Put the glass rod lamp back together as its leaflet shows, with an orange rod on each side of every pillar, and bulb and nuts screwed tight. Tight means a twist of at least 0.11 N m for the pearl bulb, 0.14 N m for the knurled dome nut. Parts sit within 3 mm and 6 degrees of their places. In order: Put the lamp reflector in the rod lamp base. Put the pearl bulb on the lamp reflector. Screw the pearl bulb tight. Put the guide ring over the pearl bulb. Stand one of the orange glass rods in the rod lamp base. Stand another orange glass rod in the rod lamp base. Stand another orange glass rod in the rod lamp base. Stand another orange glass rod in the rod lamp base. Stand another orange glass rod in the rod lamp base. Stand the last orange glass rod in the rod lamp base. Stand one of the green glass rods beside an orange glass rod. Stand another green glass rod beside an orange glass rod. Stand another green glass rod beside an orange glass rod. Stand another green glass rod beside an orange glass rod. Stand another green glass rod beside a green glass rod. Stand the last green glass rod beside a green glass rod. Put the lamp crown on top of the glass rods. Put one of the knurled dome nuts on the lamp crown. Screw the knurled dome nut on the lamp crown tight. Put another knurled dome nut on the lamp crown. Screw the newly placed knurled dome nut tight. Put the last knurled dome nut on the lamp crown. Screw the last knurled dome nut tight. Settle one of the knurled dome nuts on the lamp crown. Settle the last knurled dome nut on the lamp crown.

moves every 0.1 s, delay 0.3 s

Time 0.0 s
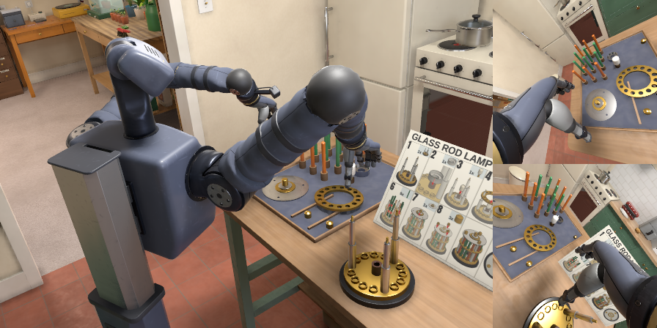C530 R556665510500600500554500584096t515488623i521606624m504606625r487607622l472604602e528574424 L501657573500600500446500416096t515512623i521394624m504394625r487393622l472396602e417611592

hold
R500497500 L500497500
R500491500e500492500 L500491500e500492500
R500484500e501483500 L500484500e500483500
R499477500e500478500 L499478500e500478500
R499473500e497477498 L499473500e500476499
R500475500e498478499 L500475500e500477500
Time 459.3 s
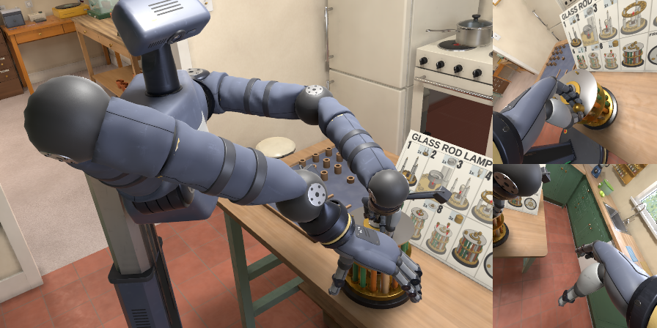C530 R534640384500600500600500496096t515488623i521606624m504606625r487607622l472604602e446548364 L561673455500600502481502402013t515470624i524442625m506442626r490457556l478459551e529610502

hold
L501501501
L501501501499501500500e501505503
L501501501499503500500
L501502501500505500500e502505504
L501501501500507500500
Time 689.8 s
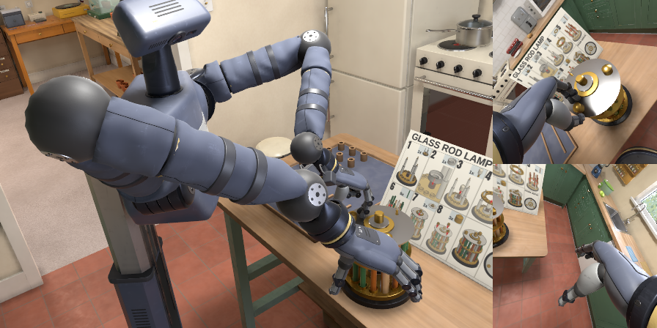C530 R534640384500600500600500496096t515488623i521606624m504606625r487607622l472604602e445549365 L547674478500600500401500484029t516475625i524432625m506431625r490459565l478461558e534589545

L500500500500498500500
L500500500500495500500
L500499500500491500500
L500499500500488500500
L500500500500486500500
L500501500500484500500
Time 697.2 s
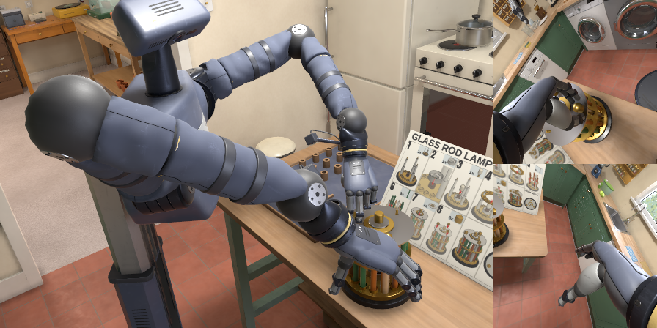C530 R534640384500600500600500496096t515488623i521606624m504606625r487607622l472604602e446548365 L547674478500600500504500600029t516475625i524432625m506431625r490459566l479461559e528590569

Lt500495500i500505500m500504500
Lt500495500i500505500m500504500
Lt500495500i500505500m500504500
Lt500501500i500505500m500504500
Li500501499m500505500
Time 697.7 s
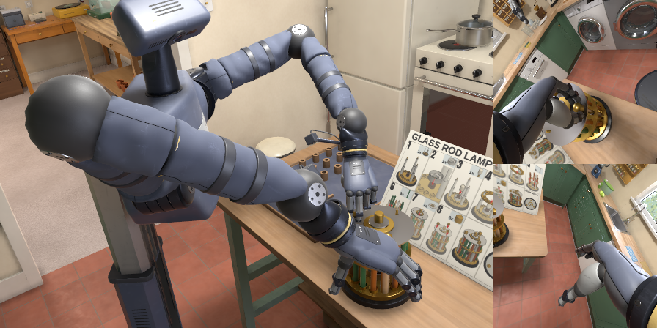C530 R534640384500600500600500496096t515488623i521606624m504606625r487607622l472604602e446548365 L547674478500600500505500600019t515470625i524437625m506436625r490459566l479461559e528590569

Lt500494498i499503499m500501499
Lt501486496i499505498m500503498r500500498l500500499
Lt502481495i499508498m500505497r500500497l501500497
Lt501486496i499507498m500505498
Lr500500497
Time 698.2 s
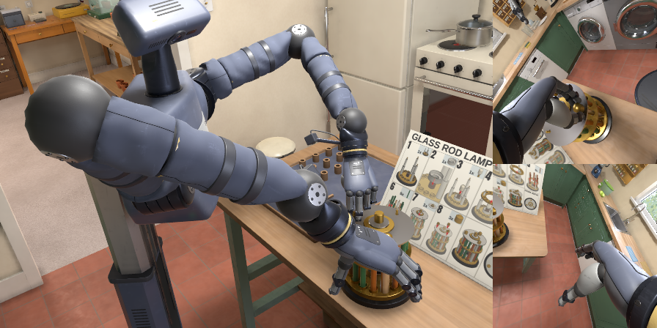C530 R534640384500600500600500496096t515488623i521606624m504606625r487607622l472604602e446548365 L547674478500600500505500600016t515470625i524439625m506439625r490459566l479461559e528590569

Lt501488497r500500497l500500498
Ll500500498
Lr500500497l500500498
L500500500500502500500l500499498
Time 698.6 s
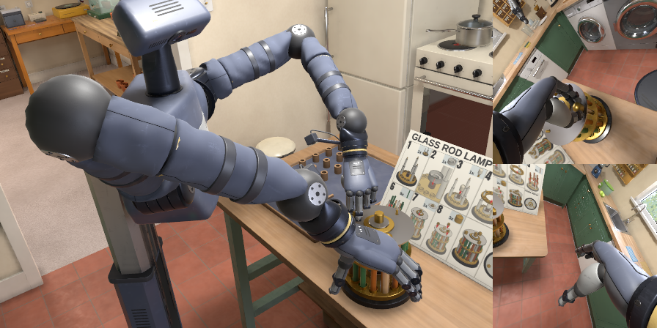C530 R534640384500600500600500496096t515488623i521606624m504606625r487607622l472604602e446548365 L547674478500600500504500600014t515468624i524440626m506439625r490459562l479461556e528590569

L500500499500504500500
L500500499500507500500r500499497l500499498
L500500500500510500500
L500500500500513500500t501486496i499507498l500499498
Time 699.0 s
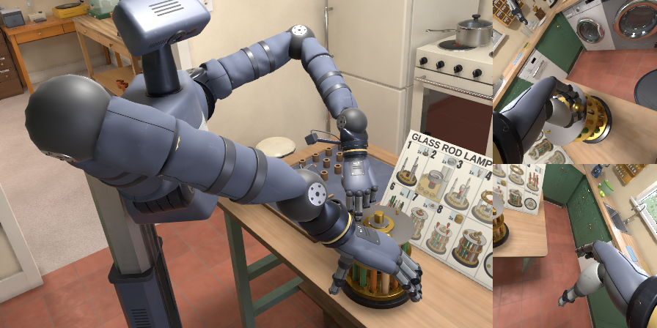C530 R534640384500600500600500496096t515488623i521606624m504606625r487607622l472604602e446548365 L547674478500600500507500600014t515468625i524440625m506439625r490460559l479460554e528590569

L500500500500516501500t501485495i499508497m500505498r500499499
L499500500500518500500l500499499
L499500500500519500500m500506498r500498499
L499500500500519500500t501485495
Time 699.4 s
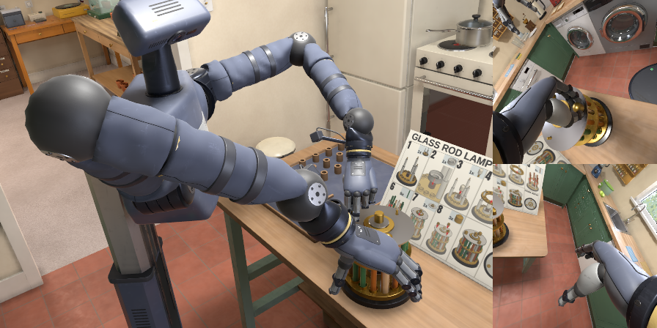C530 R534640384500600500600500496096t515488623i521606624m504606625r487607622l472604602e446548365 L547674478500600500526500597014t515468625i524440626m506439625r490459557l478459551e529597569

L499500500500519500500
L499500500500519500500
L499500500500519500500
L499500500501519500500t501484495
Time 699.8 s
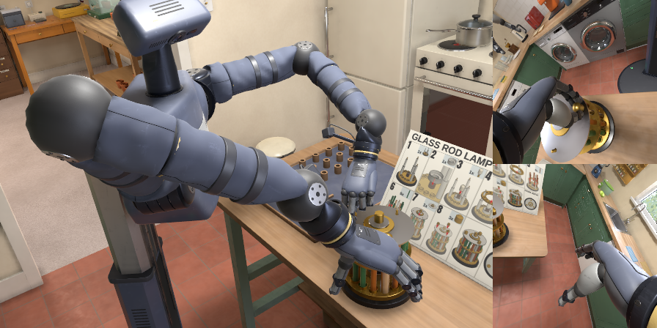C530 R534640384500600500600500496096t515488623i521606624m504606625r487607622l472604602e446548365 L547674478500600500552500585013t515468624i524440625m506439625r490457556l478458551e531602566

L500500500501519500500t501482494i498508497
L500500500500519500500
L499500500500519500500i498509497m499507497
L499500500500519500500
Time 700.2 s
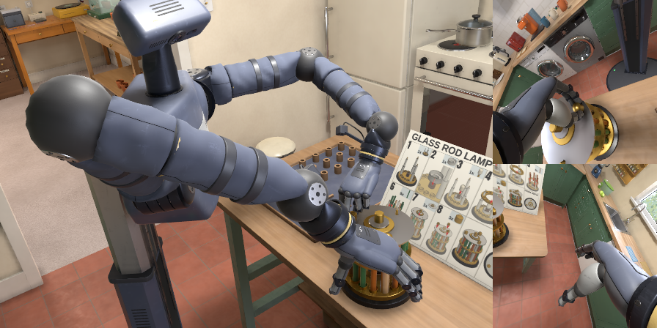C530 R534640384500600500600500496096t515488623i521606624m504606625r487607622l472604602e446548365 L547674478500600500575500566013t515468624i524441625m506439625r490457556l478458551e533605559

L499500501501519500500
L499499501501519500500
L499499500500519500500
L499500500500519500500
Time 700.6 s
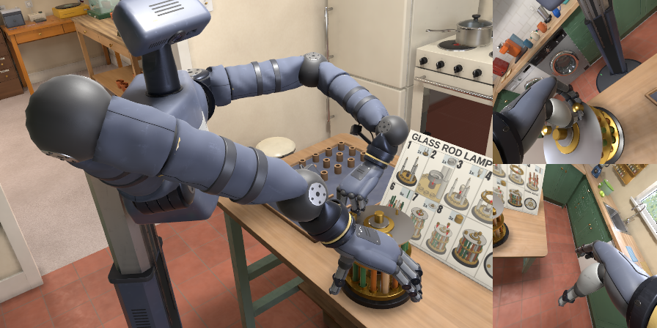C530 R534640384500600500600500496096t515488623i521606624m504606625r487607622l472604602e446548365 L547674478500600500591500542013t515468624i524441625m506439625r490457556l478458551e535606552

L499500501500519500500
L499500500501519500500
L499500500501519500500
L499500500500519500500
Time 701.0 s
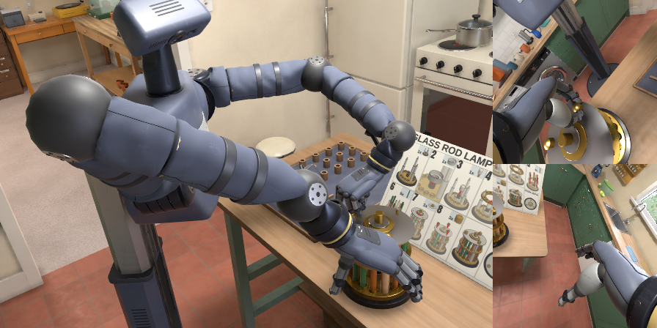C530 R534640384500600500600500496096t515488623i521606624m504606625r487607622l472604602e446548365 L547674478500600499599500515013t514468624i524441625m506439625r490457556l478458551e536607545

L499500500500519500500
L499500500500519499500m500505498
L499500500500519499500
L499500500501519500500
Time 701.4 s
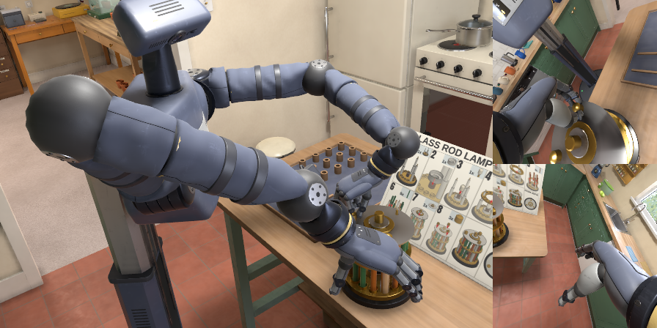C530 R534640384500600500600500496096t515488623i521606624m504606625r487607622l472604602e446548365 L547674478499600500599501486013t515468624i524441625m506440624r490457556l478458551e537607538

L499500500501519500500
L498500500500519499500
L498500500500519499500
L498500500500519500500
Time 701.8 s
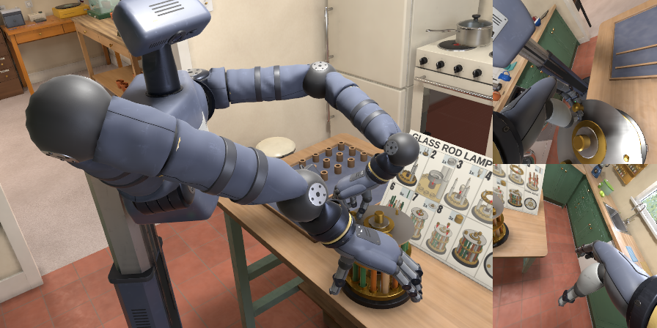C530 R534640384500600500600500496096t515488623i521606624m504606625r487607622l472604602e446548365 L547674478500600500591500458013t515468624i524441625m506440624r490457556l478458551e537606532

L499500501500519500500
L499500501500519500500
L499500501500519500500
L499500501500519500500
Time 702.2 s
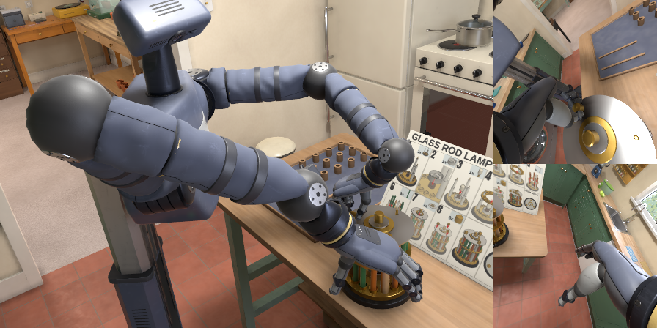C530 R535640384500600500600500496096t515488623i521606624m504606625r487607622l472604602e446548365 L547674478500600500575500434013t515468624i524441625m506440624r490457556l478458551e536605528

L498500501500519499500
L498499501500519499500e500503499
L499499501500519500500
L499499501500519500500
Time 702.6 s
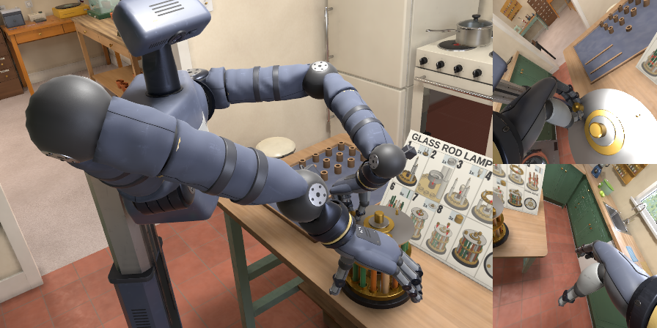C530 R534640384500600500600500496096t515488623i521606624m504606625r487607622l472604602e446548365 L547674478500600500553500415013t515468624i524441625m506440624r490457556l478458551e536603526

L499499501500520499500
L499499501500519499500
L499499502500519500500
L499499502500519500500
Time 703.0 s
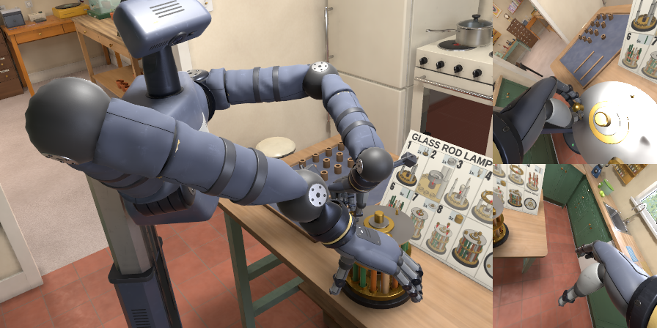C530 R534640384500600500600500496096t515488623i521606624m504606625r487607622l472604602e445549365 L547674478500600500526500404013t515468624i524441625m506440624r490457556l478458551e536603525

L499499502500519499500
L499499502500519499500
L499499502500519500500e499488502
L499499502500519500500
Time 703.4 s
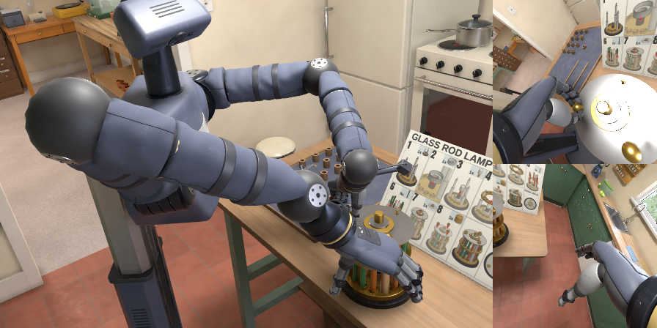C530 R535641383500600500600500496096t515488623i521606624m504606625r487607622l472604602e445549365 L547674478500600500498500400013t515468624i524441625m506440624r490457556l478458551e536601526

L499499502500519500500
L500499502499519500500
L500499502499519499500
L500499502500519499500
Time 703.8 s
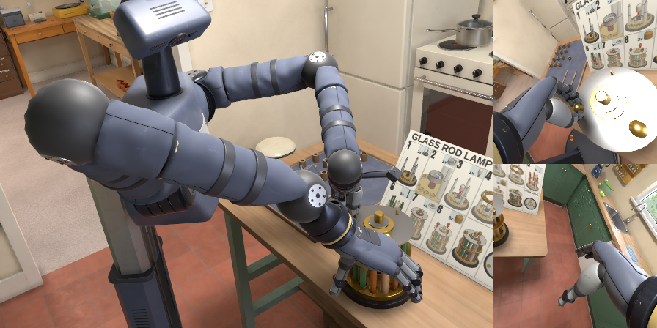C530 R534640383500600500600500496096t515488623i521606624m504606625r487607622l472604602e445549365 L546674478500600500470500405013t515468624i524441625m506440624r490457556l478458551e535597527

L500499502500519500500
L500499502500519500500t499482494m501504499
L500499502499519500500
L500499503499519500500e501498514
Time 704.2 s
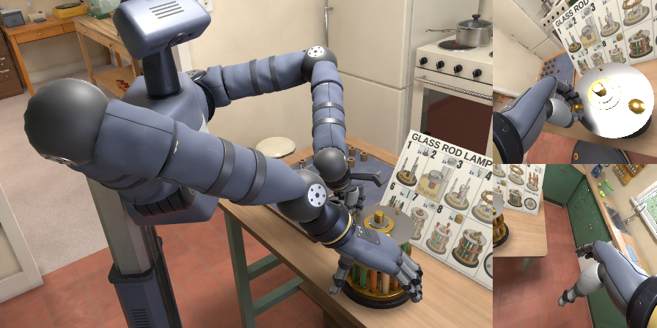C530 R534640383500600500600500496096t515488623i521606624m504606625r487607622l472604602e445549365 L546674478500600500444500417013t515468624i524441625m506440624r490457556l478458551e535594529

L500499502500519499500
L500499502500519499500
L499499502499519500500
L499499502499519500500
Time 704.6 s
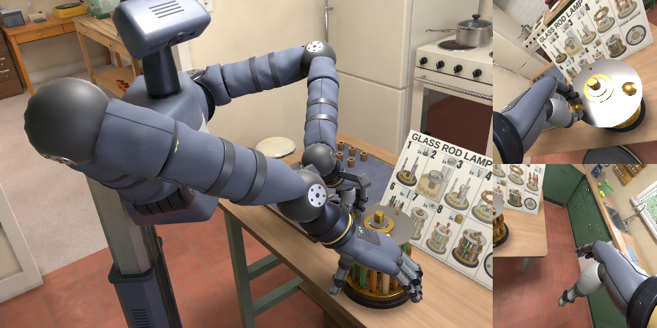C530 R534640384500600500600500496096t515488623i521606624m504606625r487607622l472604602e445549365 L546674478500600500425500434013t515468624i524441625m507439625r490457556l478458551e535593533

L500499502499518500500
L500499502500516500500
L500499502500513500500
L501499502499510500500
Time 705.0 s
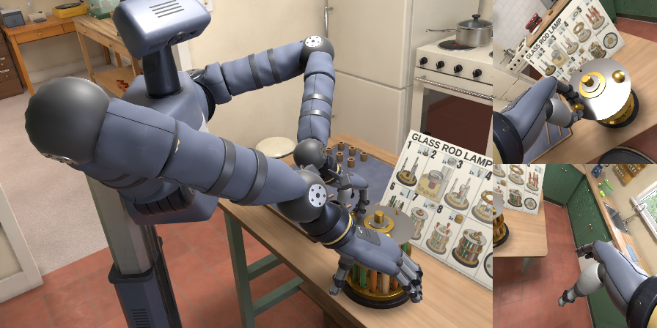C530 R534640384500600500600500496096t515488623i521606624m504606625r487607622l472604602e445549365 L546674478500600500408500461013t515468624i524441625m507439625r490457556l478458551e535590539

L501499502499508500500
L501499501499505500500
hold
hold
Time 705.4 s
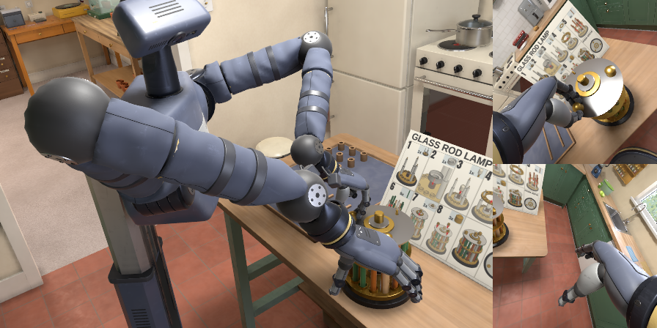C530 R534640384500600500600500496096t515488623i521606624m504606625r487607622l472604602e445549365 L546674478500600500403500475013t515468624i524441625m507439625r490457556l478458551e535589542

Lt501487496i498507497
Lt500495499i499502499m500502499
Lt500501500i500499500m500499500
Lt500502500i500498500m500497500
L500499501t500503499i500497500m500496500
L500499501500501500500t500503500i500496500m500495500
Lt500505500i500492500m500495500r500502504l500502504
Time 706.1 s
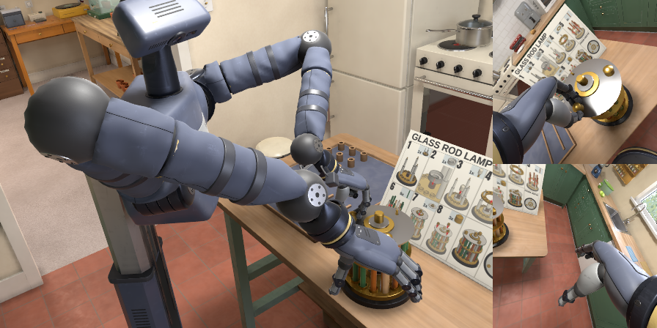C530 R534640384500600500600500496096t515488623i521606624m504606625r487607622l472604602e445549365 L547674478500600500402500478016t514470625i524440625m507438625r490457556l478458551e534588543

L499500500500500500500i500494500l500501503
Lt500502500r500502507l501502506
Lr500500504
L500500500r500500504l500500503
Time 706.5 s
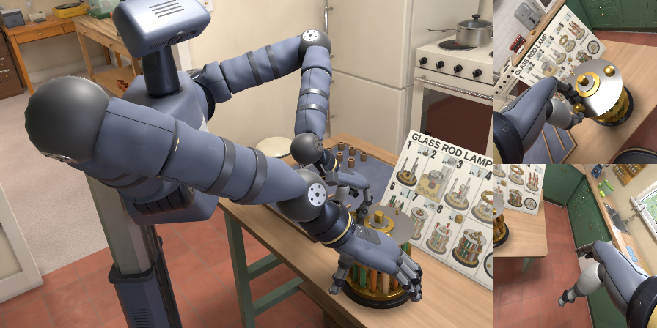C530 R534640384500600500600500496096t515488623i521606624m504606625r487607622l472604602e445549365 L547674478500600500402500479026t514474624i524434625m507432625r490458558l478459553e534588543

Lt501500500l500500502
Lr500500502l500500502
Lr500501502
hold
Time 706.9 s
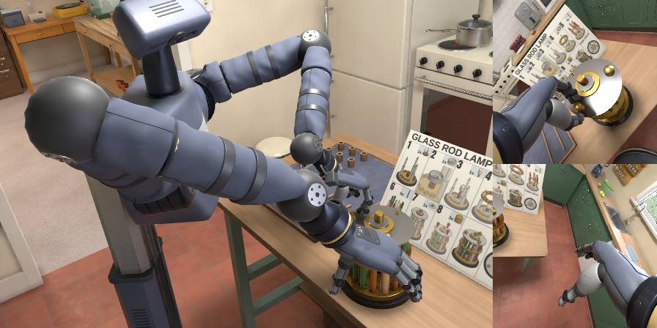C530 R534640384500600500600500496096t515488623i521606624m504606625r487607622l472604602e445549365 L547674478500600500402500479029t515475624i524431625m507431625r490459564l478460558e534588543

hold
L500500501500497500500
L500500501500494500500
L500500500500491500500
L500500499500489500500
L500500499500486500500
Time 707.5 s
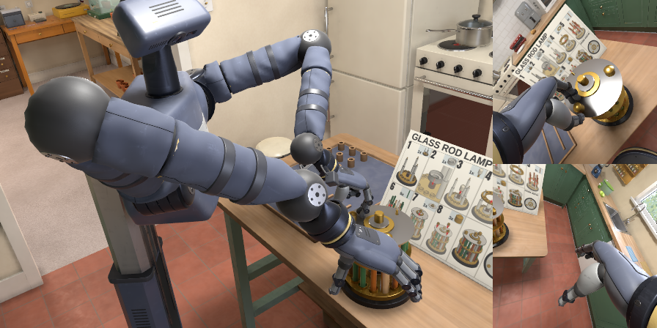C530 R534640384500600500600500496096t515488623i521606624m504606625r487607622l472604602e445549365 L547674478500600500403500476029t515476624i524431625m507431625r490460566l479460559e534588542

L500500500500483500500
L500501500500481500500
L500501500500481500500
L500500500500481500500
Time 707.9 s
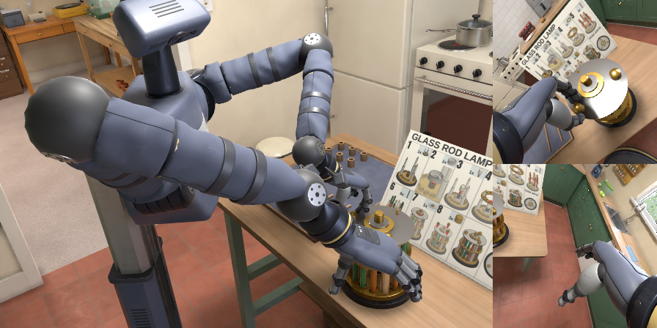C530 R534640384500600500600500496096t515488623i521606624m504606625r487607622l472604602e445549365 L547674478500600500408500461029t515476624i524431625m507431625r490460566l479460559e535590539

L500500500500481500500
L500500501500481500500
L500500501500481500500
L500500500500481500500
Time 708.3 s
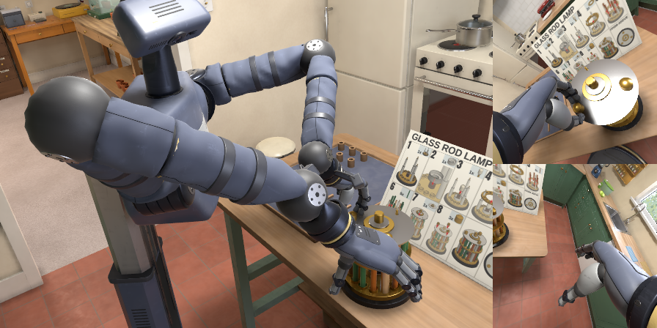C530 R534640384500600500600500496096t515488623i521606624m504606625r487607622l472604602e445549365 L547674478500600500425500434029t515476624i524431625m507431625r490460566l479460559e536594533

L499500500500482500500
L499499500501482500500
L500499500500481500500
L500500500500481500500e499500492
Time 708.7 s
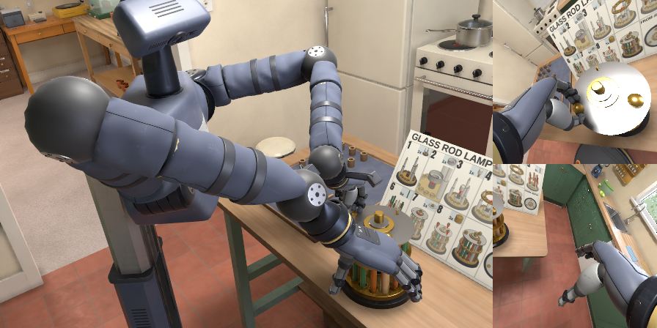C530 R534640384500600500600500496096t515488623i521606624m504606625r487607622l472604602e445549365 L547674478500600500447500415029t515476624i524431625m507431625r490460566l479460559e536597530

L500500501500481501500
L500500500500481500500
L500501500500481500500e501512498
L500500500500481500500
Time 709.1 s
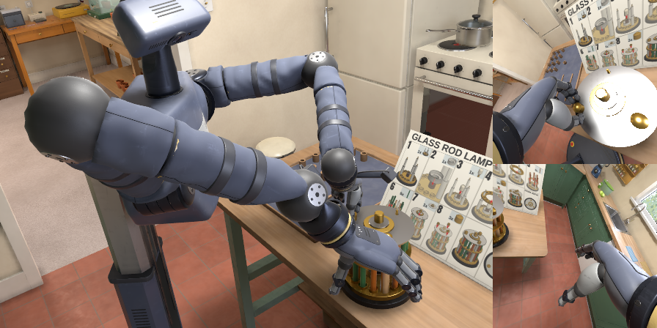C530 R534640384500600500600500496096t515488623i521606624m504606625r487607622l472604602e445549365 L546674478500600500473500404029t515476624i524431625m507431625r490460566l479460559e536598526

L501501500500481500500
L500500500500481500500
L500500500500482500500
L500500500500482500500
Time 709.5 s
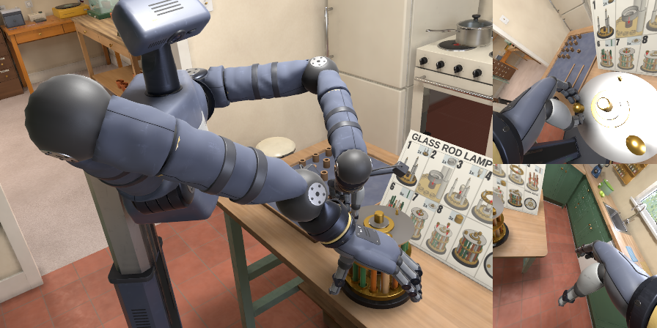C530 R534640384500600500600500496096t515488623i521606624m504606625r487607622l472604602e446548365 L547674478500600500499500400029t515476624i524431625m507431625r490460566l479460559e536601526

L499500500500481500500
L499500501500481500500
L500500501500481500500e500500502
L500500501499481500500e500494501
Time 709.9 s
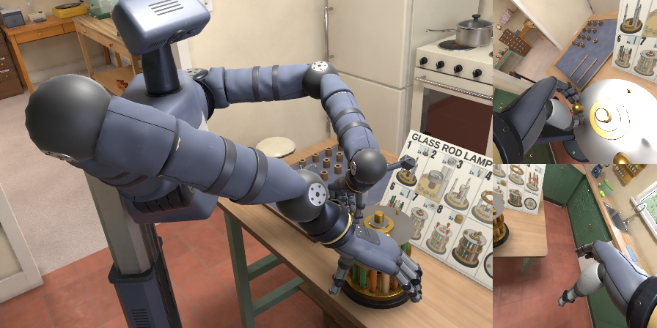C530 R534640384500600500600500496096t515488623i521606624m504606625r487607622l472604602e446548365 L547674478500600500530500405029t515476624i524431625m507431625r490460566l479460559e536605525

L499500501499481500500
L499500501500481500500
L500499501500481500500
L501500500500481500500
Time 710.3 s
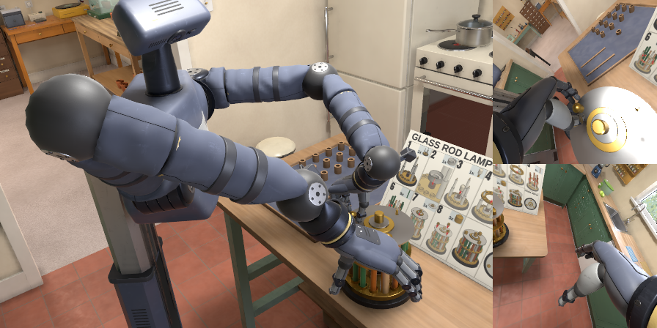C530 R534641384500600500600500496096t515488623i521606624m504606625r487607622l472604602e445549365 L546674478500600500557500418029t515476624i524431625m507431625r490460566l479460559e536604526

L500501500500481500500
L499501500500482500500
L500500500499482500500
L500499500499481500500
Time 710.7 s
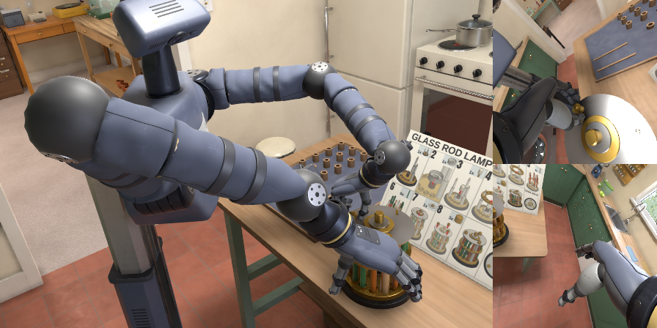C530 R534640384500600500600500496096t515488623i521606624m504606625r487607622l472604602e445549365 L546674478500600500578500437029t515476624i524431625m507431625r490460566l479460559e536606529

L500499500500481501500
L500499500500481501500
L500500500500481500500
L500500500500481500500
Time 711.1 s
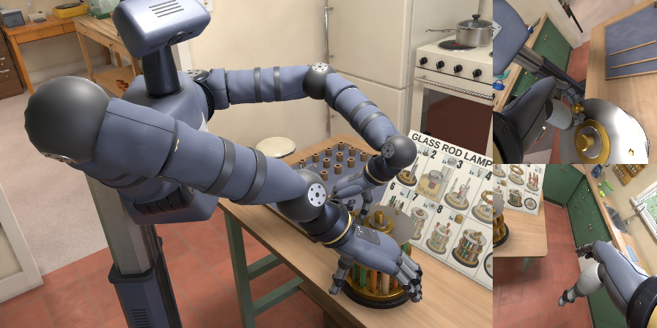C530 R534640384500600500600500496096t515488623i521606624m504606625r487607622l472604602e445549365 L546674478500600500592500462029t515476624i524431625m507431625r490460566l479460559e537607534

L500500500500481500500
L500500501500481500500
L500500500499481500500
L500500500499481500500
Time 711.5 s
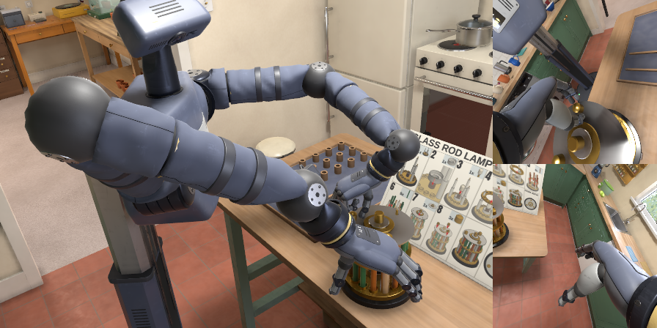C530 R534640384500600500600500496096t515488623i521606624m504606625r487607622l472604602e445549365 L546674478500600500600500490029t515476624i524431625m507431625r490460566l479460559e537608539

L500500500500481500500
L499500500500482500500
L500499500500482500500
L500499500500481500500
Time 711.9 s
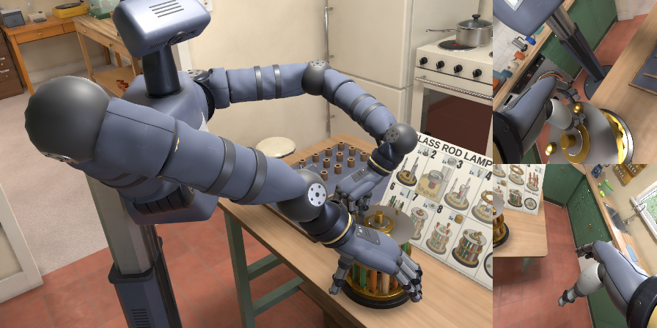C530 R534640384500600500600500496096t515488623i521606624m504606625r487607622l472604602e445549365 L547674478500600500598500519029t515476624i524431625m507431625r490460566l479460559e536609547

L500500500500481500500
L500501501499481500500
L501500501499481500500
L500500500500481500500
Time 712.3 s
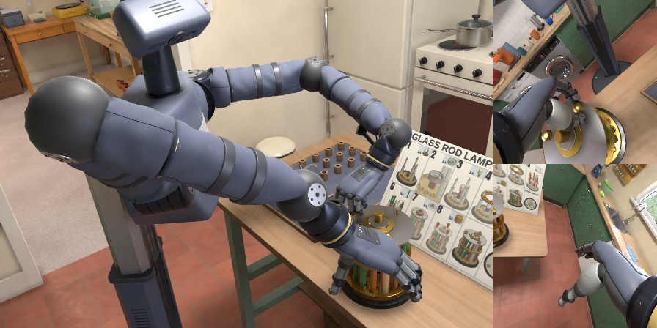C530 R534640384500600500600500496096t515488623i521606624m504606625r487607622l472604602e445549365 L546674478500600501590500543029t515476624i524431625m507431625r490460566l479460559e535608552

L500500500500481500500
L500500500500481500500
L499500500500481500500
L499500500500481500500
